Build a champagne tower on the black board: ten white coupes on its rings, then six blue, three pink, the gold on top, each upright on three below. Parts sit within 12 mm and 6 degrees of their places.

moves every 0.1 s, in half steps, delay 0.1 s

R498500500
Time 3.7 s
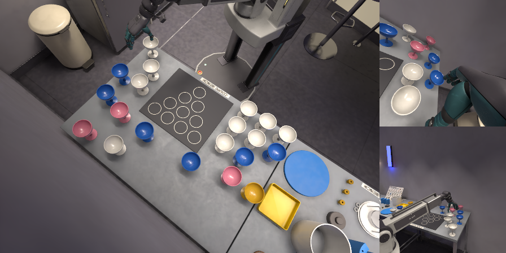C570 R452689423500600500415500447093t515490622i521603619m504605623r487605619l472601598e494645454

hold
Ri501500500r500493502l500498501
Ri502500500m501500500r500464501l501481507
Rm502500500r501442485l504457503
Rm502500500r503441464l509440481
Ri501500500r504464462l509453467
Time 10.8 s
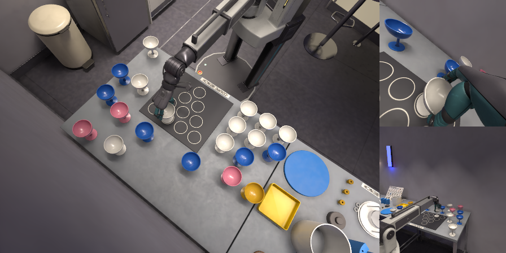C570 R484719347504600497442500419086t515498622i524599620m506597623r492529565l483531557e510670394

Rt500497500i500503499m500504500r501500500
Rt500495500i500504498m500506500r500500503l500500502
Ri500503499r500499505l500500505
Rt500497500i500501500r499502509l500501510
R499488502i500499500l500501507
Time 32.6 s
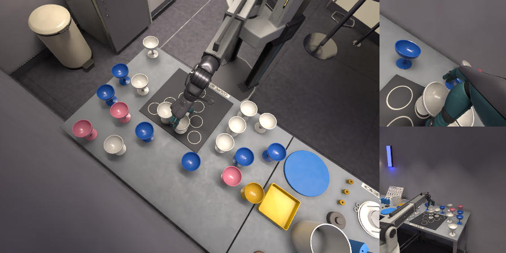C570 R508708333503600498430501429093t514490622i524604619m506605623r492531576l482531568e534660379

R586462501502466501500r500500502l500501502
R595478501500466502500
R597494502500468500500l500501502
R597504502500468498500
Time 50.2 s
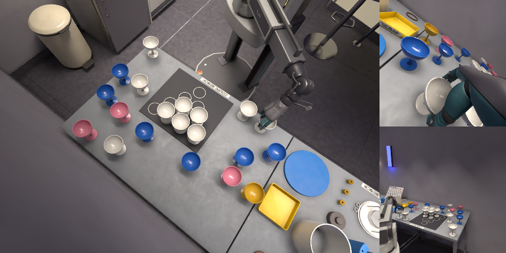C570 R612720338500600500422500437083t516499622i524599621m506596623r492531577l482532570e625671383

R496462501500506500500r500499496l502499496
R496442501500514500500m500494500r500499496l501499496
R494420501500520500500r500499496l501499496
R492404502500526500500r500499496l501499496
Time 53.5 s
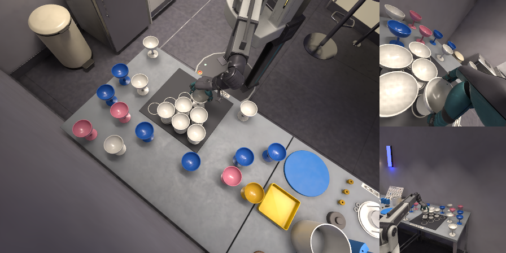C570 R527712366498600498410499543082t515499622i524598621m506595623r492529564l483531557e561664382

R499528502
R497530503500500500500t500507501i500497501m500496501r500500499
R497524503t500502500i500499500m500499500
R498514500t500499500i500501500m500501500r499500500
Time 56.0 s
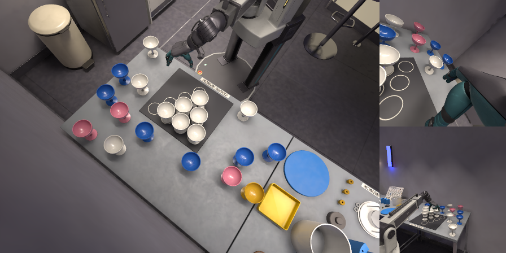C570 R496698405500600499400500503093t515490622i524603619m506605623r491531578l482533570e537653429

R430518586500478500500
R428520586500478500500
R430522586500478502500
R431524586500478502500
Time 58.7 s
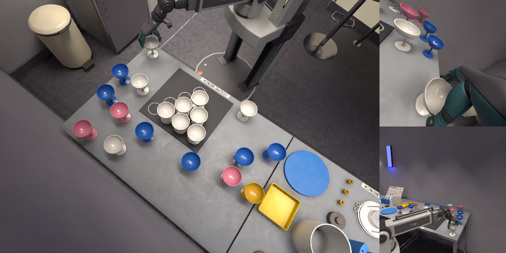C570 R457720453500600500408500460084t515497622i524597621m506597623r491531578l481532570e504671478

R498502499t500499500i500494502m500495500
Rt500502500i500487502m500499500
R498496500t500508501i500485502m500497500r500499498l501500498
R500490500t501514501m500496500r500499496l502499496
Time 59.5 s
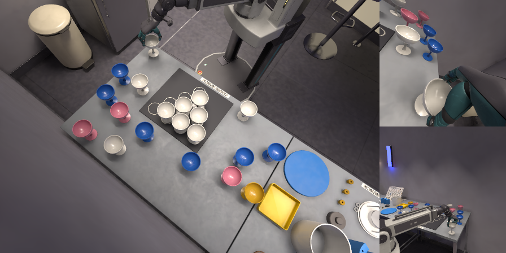C570 R459713450500600500408500460081t515497622i525593622m506593623r492530573l483531564e506666475

R552464424r500499496l501499496
R557474417
R556482415498498499500r500499496l500499497
R558492413i498490501r500499496l500500498
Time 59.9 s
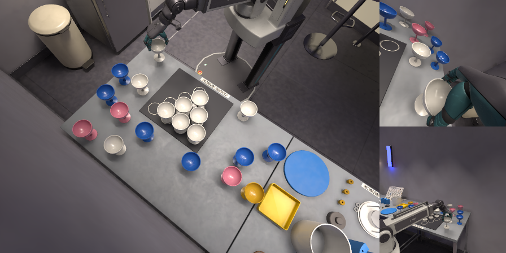C570 R472707433500600500409500460081t515497622i525593622m506593623r492529570l484530560e516661461

R559496410
R559500408t502512500r500500496l500501499
R557502411
R558502415498500499500
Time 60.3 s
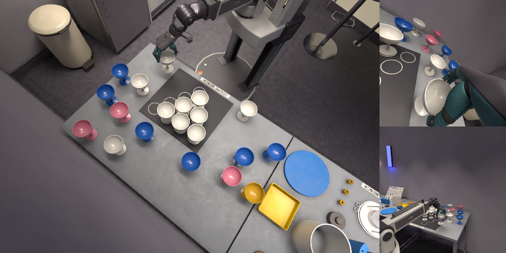C570 R485706413500600499409500459081t516497622i524594622m506593623r492528566l483531557e526660446

R558504415t500512500r500500497l501500500
R558506415
R556506415
R556508413
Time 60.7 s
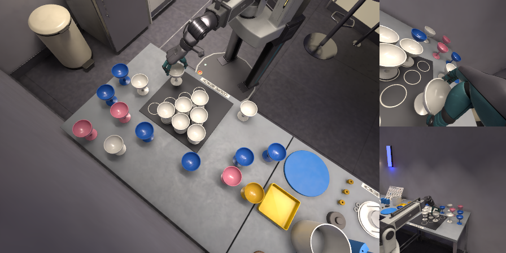C570 R498707395500600499409500460081t516498622i524594622m506593623r492528565l484531557e536661430

R551510420498500499500
R541512437
R527512459
R514510480
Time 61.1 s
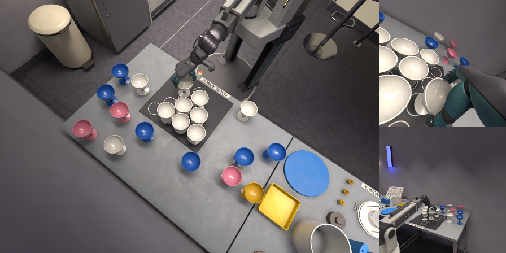C570 R507710381500600498408500460081t516498622i524594622m506593623r492528565l484531557e543663418

R505506495498498500500
Rt499512501r500501498
hold
R496500501
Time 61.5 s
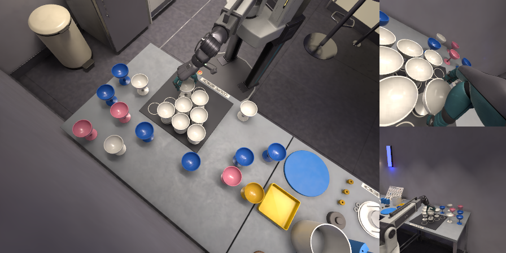C570 R508711380500600498409499459081t515497622i524594622m506593623r492529565l484531557e544664418

hold
R496506501504500499500
R496518501508500500500
R496528501509500502500
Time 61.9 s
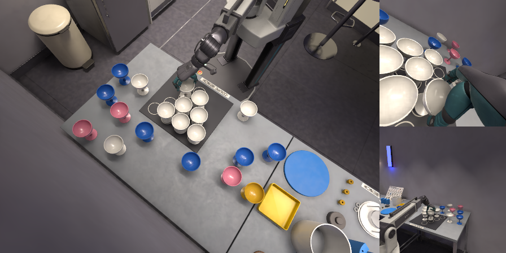C570 R508712380500600499409500459081t515497622i524593622m506593623r492529564l484531557e543664417

R498532500
R499528502502500500500t501506500i500495501m500499500r500500499
R499516502t499500500i500501500m499500500r500499500l500500499
R498508500t500499500m500501500r499500500l499500500
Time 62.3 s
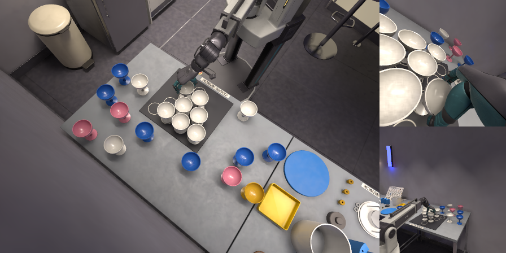C570 R508718380500600503409501459082t515497622i524594621m506594623r493529565l484531557e544669416

Rr500501500l500500501
Rt500499500i499500500m501501500r500501500l500500501
Rt500498500i500501500m500502500l501500500
Rt500494500i500504499m500505500l501500501
Ri500507498m500508500r500500505l500500502
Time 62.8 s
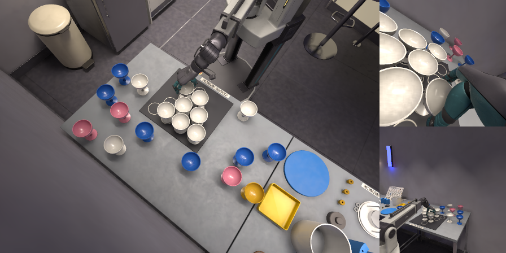C570 R508719380500600503409501459089t514493622i524597621m506596623r492529565l483531557e544670416

Rr499499506l499500508
R497494503r499501509l499500506
R497484503r499502508l500501509
R493468504i500501500m500503500
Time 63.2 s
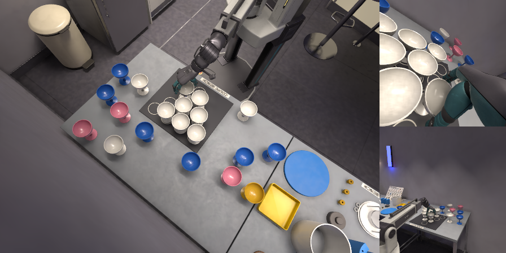C570 R508718380500600503409501459093t514490622i524603619m506603623r492529573l482531563e543669416

R486450509l500502506
R466440520r500501501l500501502
R442442534l500501502
R423458538498500499500
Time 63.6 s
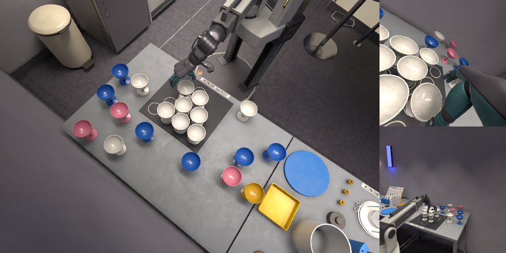C570 R501706384500600503409501459093t514489622i524604619m506605623r491531578l482532569e538659419

R410478537
R401496533
R396508528l500500501
R394514520498502500500
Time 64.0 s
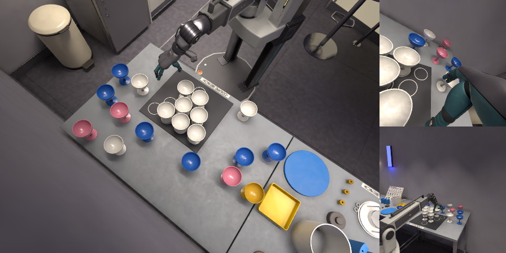C570 R481704391501600502409501459093t514490622i524604619m506605623r491532578l482532570e520657424

R394518510
R396522501
R396524493
R407524489498500500500
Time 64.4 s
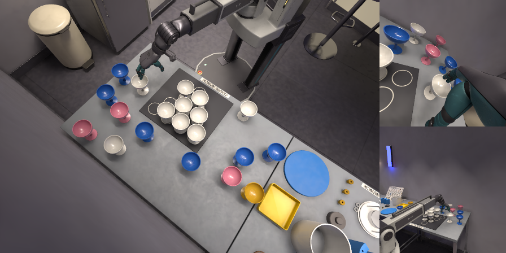C570 R459708392501600501409501460093t514490622i524604619m506605623r491532578l482532570e500660423

R427526486
R454522488
R478514493499500502500
R491508498
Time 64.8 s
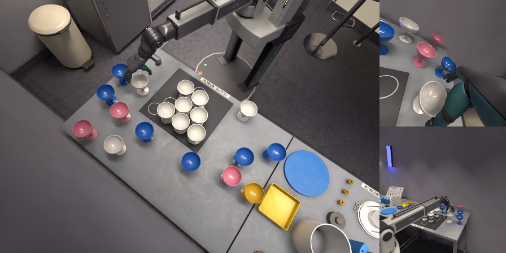C570 R448712389501600500409501459093t514490622i524604619m506605623r491532578l482532570e490664421

R498504500
hold
hold
hold
hold
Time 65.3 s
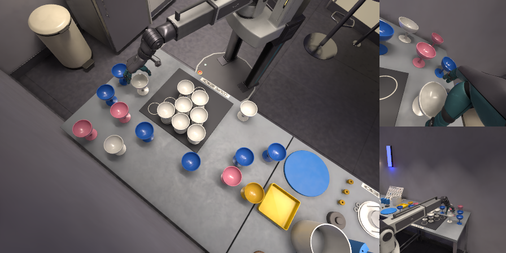C570 R448713389500600500409500459093t514490622i524604619m506605623r491532578l482532570e490665421

hold
R500500500
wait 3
R496512501
R496526501t501502500i500498501m500498500
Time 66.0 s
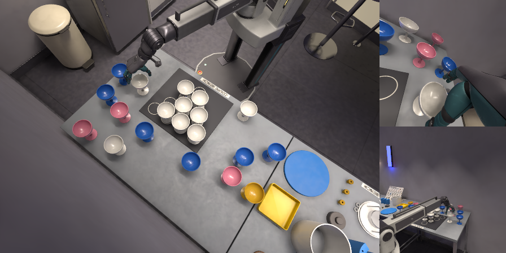C570 R448713389500600500409500459093t514490622i524604619m506605623r491532578l482532570e490665420

R498532500t501505501
R500532502t500508502i500497501m500496501r500499496l501500497
R500524502t500501500m500498500r500500499l500500501
R498512500t500503499i500496501m500495500
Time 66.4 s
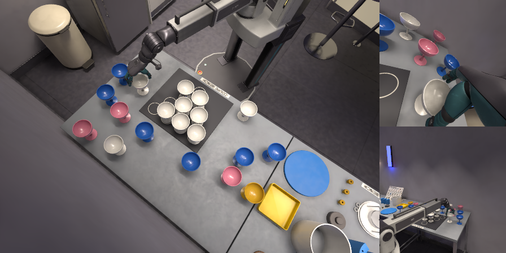C570 R448720389500600500409500459091t515495623i524601620m506602623r491531577l482532568e490671420

Rt500505499i500493502m500493500r500500501
Rt500509499i500491502m500490500
Rt500499500i500503499m500501500
Rt500504501i500501500m500501500r500499498l501500499
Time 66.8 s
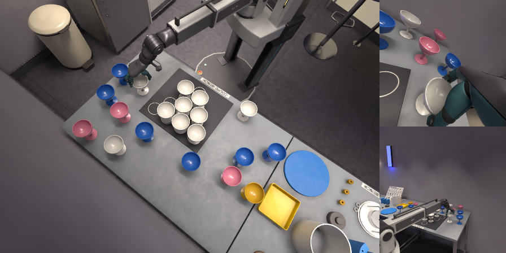C570 R448720389500600500409500459083t515498622i524597621m506595623r491532578l482532570e490671420

Rt500508501i499499500m500499500r500499496l502499496
R499494502
R502484501500502500500t500507500i500496501m500496500r500499496l502499496
R511468495500510500500r500499496l501499496
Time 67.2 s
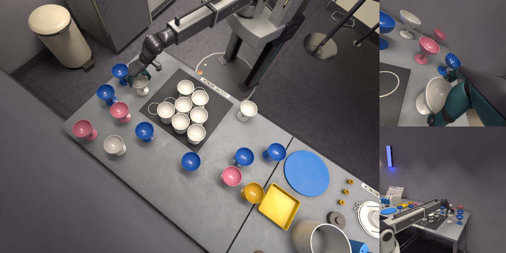C570 R448720389500600500409500460083t515500623i523599620m506596623r492531575l483531567e491670420

R524454488498518500500i500496501r500499496l501499496
R548452477498524500500t500508500i500495501m500496500r500499496l501499496
R572458467500530500500t500508501r500499496l501500497
R589472459500534500500r500499496
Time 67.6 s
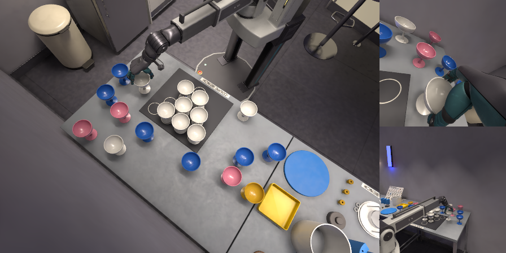C570 R456711385500600499404500473082t515499622i524598621m506596623r492529571l484529561e501662413

R594486456498534500500r500499496l500501498
R594494454498534500500
R588498453500534498500i499497501r500500496l500501499
R573504461500528498500
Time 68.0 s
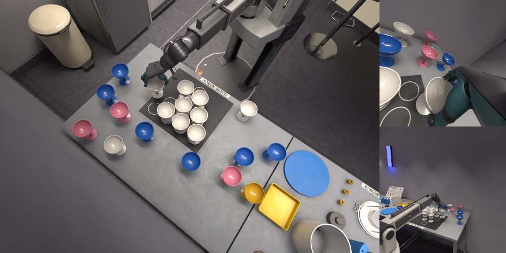C570 R476708376499600497400499498082t515499622i524597621m506595623r492528567l483530558e520661400

R553512471500520500500t501508500r500500497l500501499
R531514485
R513512493r500500497
R502508500500500498500
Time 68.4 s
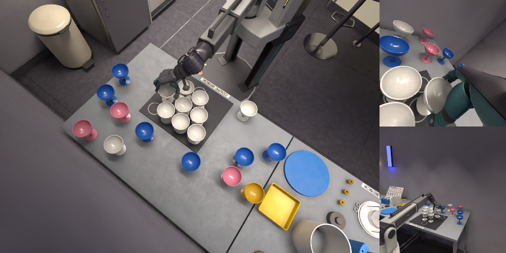C570 R486710370498600498401498511082t515499622i524599621m506595623r492528565l483531557e527663394

hold
hold
hold
R500512502
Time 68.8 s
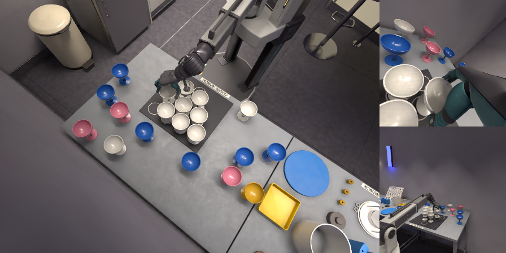C570 R486711370499600497401499511082t515499622i524599621m506595623r492528564l483531556e527663394

R500526502
R500536502500502500500
R498536500t500506501i500497501m501497500
R498528499t500502500i500499500m500499500r500500499
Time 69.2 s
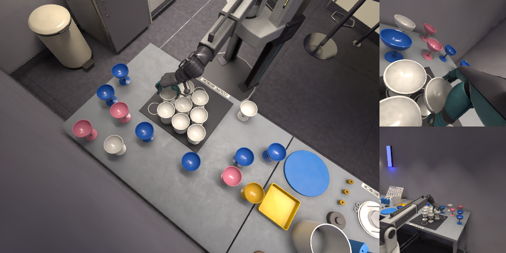C570 R487717370499600497401499512083t515499622i524599621m506595623r492528564l483531556e528669394

R498514500t500499500i500501500m500501500r499500500
R498504500r499500500
Rt500499500i500501500m500501500r500500499
R498502500t500499500i500501500m500502500r501500500
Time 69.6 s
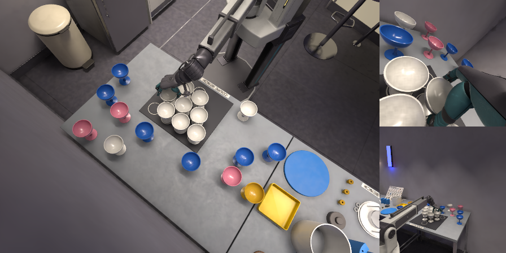C570 R486719370499600497401499512085t515498622i524600620m506596623r492528565l483531557e527671394

Rt500497500i500502499m500503500
hold
hold
R499488502t500499500m500502500r499500502l500500502
R499474502t500498500i500501500m500503500r499500503l500500504
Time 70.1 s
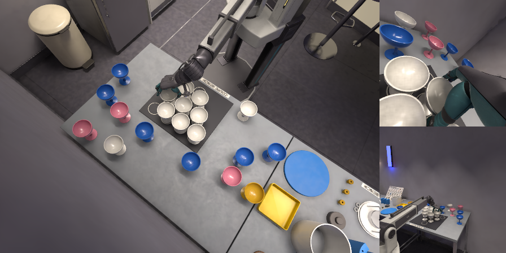C570 R487719370499600497401499512090t515495622i524602620m506599623r493528565l483531557e527671394

R502454501500496500500t500495500m500505500r499502509l499500509
R510442498500492500500l500500505
R545446492500490498500i500501500r500501504l500501508
R583462487501488498500r500501505l500501506
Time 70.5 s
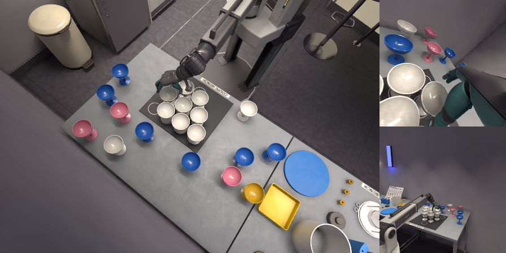C570 R489709370499600497400499508093t515490622i524603619m506604623r492530574l482531564e529663395

R603482484502488500500r500501503l500501502
R609500483502488500500r499501502l500501502
R611506483500486500500l500501502
R611506483500486498500r500500501
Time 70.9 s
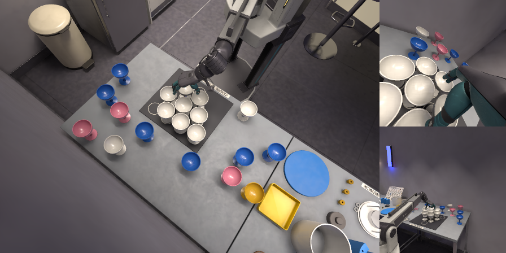C570 R514706366499600498400499497093t515490622i524604619m506604623r491531578l482532569e551660395

R609504483501486498500
R609502483501486498500l500500501
R611504483501488498500l500500501
R611506483501488498500
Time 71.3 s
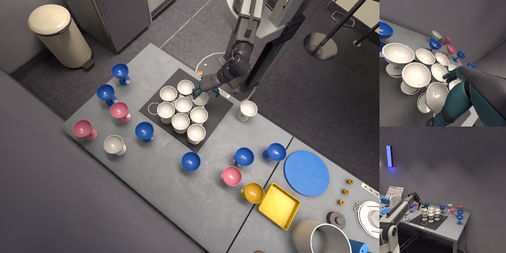C570 R538707362499600499401499488093t515490622i524604619m506604623r491531579l482533570e571660394

R609508481501486498500
R609506481500486498500
R609506483500486498500
R611506483501486498500
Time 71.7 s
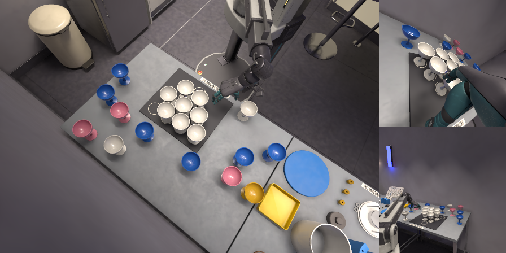C570 R563708358499600499403499478093t515490622i524604619m506604623r491531579l482532570e590661394

R611506483501488498500
R607506482501488498500
R587514486501488498500
R562520492500492498500
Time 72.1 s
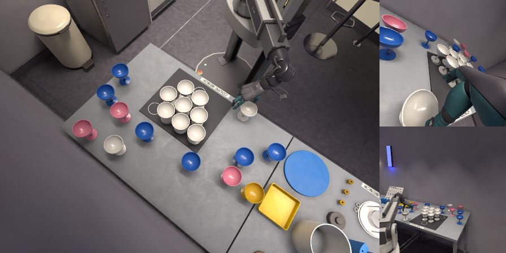C570 R583710355500600500405500470093t515490622i524604619m506604623r491531579l482532570e605662392

R532518497500496498500
R510512498
hold
hold
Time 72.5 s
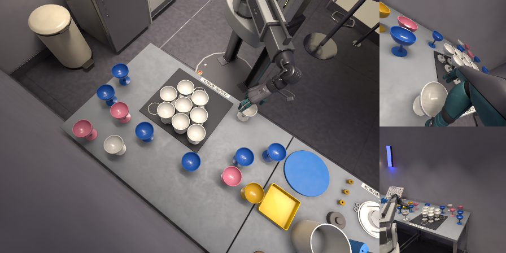C570 R590713354500600500406500467093t515490622i524604619m506604623r492531579l482532570e612665392

hold
hold
hold
R496500501
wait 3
R496510501
R494522501t500502500i500498501m500499500
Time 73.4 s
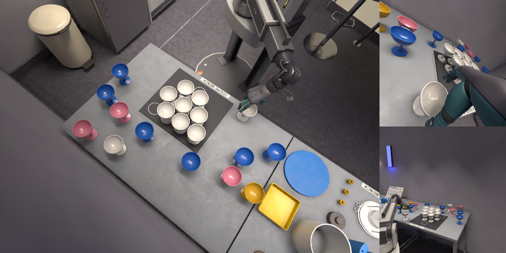C570 R590714354500600500406500467093t515490622i524604619m506604623r491531579l482532570e611666392

R494528501t500505501m500498500r500500499
R496526501t500501500i500499500m500499500
R496520501t500503500i500497501m500496500
R496510501t500506500i500494502m500493500
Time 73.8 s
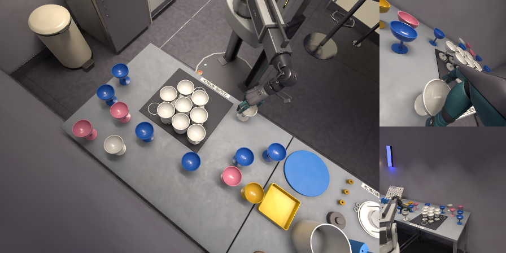C570 R589719354500600500405500467093t515493622i524602620m506603623r492531578l482532570e611671392

Rt500509500i500491503m500491500
R498500500t500508500i500494501m500496500
Rt500503500i500499500r500500499l501500500
Rt501508501i499498500m500498500r500499496l501499496
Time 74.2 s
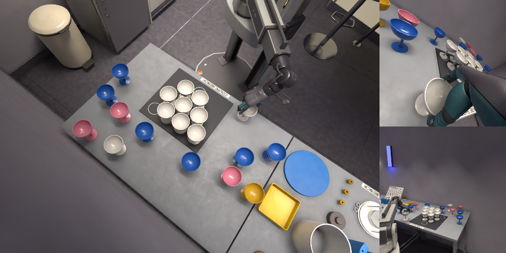C570 R589720354500600500406500467083t515498622i524596621m506596623r492531578l482532570e611671392

Ri499497501l502499496
R497494503t501510501i499494501m500495500r500499496l502499496
R497484505r500499496l501499496
R490468510500506500500t500509500i500494501r500499496l501499496
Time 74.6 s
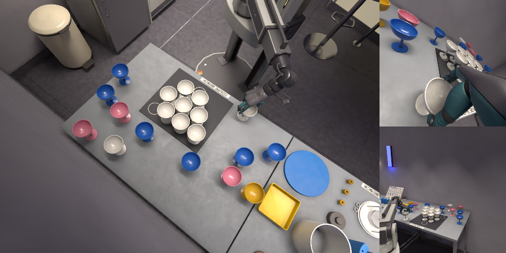C570 R589719355500600500406500467082t515499622i524596621m506595623r492530574l483531565e611670392

R482456519500514500500i500495501r500499496l501499496
R464450539500520500500i500496501r500499496l501500496
R447450555498524500500r500499496
R435460564498526500500t500509501r500499496l500500498
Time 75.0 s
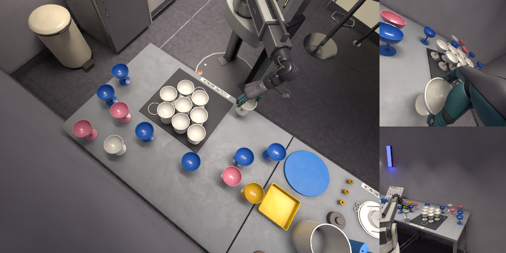C570 R584710361500600500402500478082t515499622i524596621m506595623r492529570l484530560e609664394

R429470566500528500500i500495501r500499496l500500498
R422480563500528500500
R415488561500528500500
R412496555500526502500r500500497l500501500
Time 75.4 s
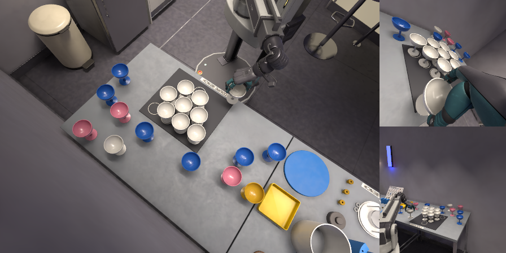C570 R567704376501600498400501500082t515498622i524596621m506595623r492528566l483530557e594658405

R408498548500526502500
R405500540500528502500
R400504537500528502500
R399510532500526502500
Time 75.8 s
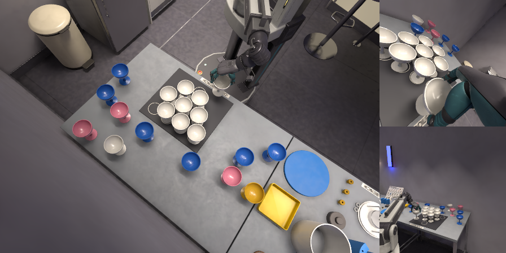C570 R547704385500600498402500520082t515498622i524596621m506595623r492528565l483531557e579659408

R403516522500524502500
R421522514500520502500
R445526511500516502500
R471522507
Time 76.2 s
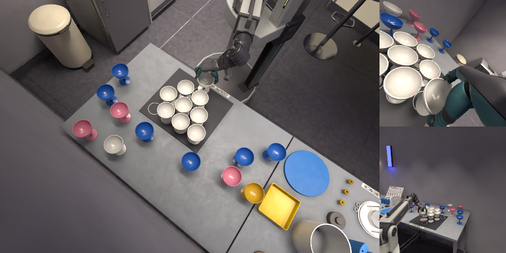C570 R531709388499600498406500534082t515498622i524596621m506595623r492528565l483531557e566662407

R488514503500504500500
R496506501
hold
hold
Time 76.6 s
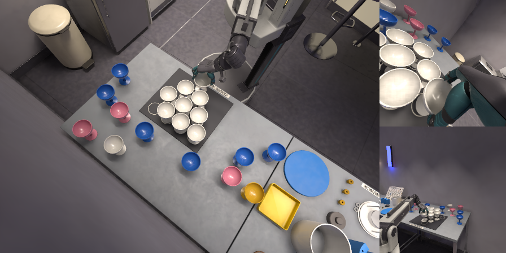C570 R530711389499600498407499536082t515498622i524596621m506595623r492528565l483531557e564664407

R498500500
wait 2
R499512502
R499524502498500499500
R499530502
R496530501t500507501i499497501m500497501r500501499
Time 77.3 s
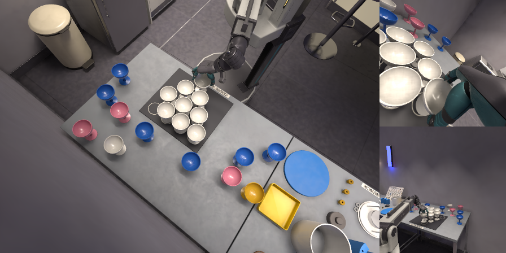C570 R530714389499600497407500536082t515498622i524596621m506595623r492528565l483531557e564667408

R496522501t500502500i500499500m500499500r500500499
R498512500t500499500i501500500m500501500r500499500
Ri501500500r500499500
R498502500t500499500i500501500m500501500
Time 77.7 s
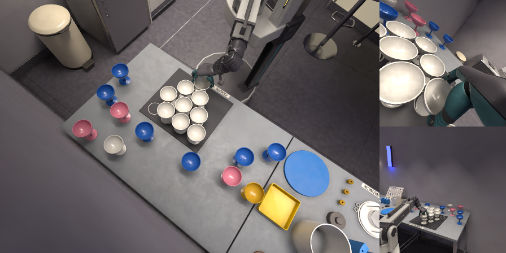C570 R530718389499600497407500536084t515497622i525597621m506596623r492528565l483531557e565670408

Rm500501500
Rt500497500i499503499m500503500
Rt500495500i499505499m500505500r500500503l500500504
Rr499502508
R496498501t500499500l500500509
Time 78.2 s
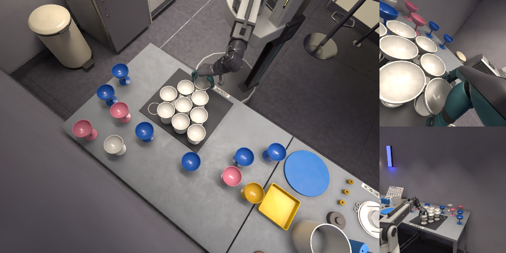C570 R530718389499600497407500536093t515492622i524602620m506601623r492528569l483531560e565670408

R496492501t500501500i500499500l500500505
R497486503t500498500i500502500m500504500r500502505l499501505
R498474500r500501503l499502504
R498464500r500502504l500501505
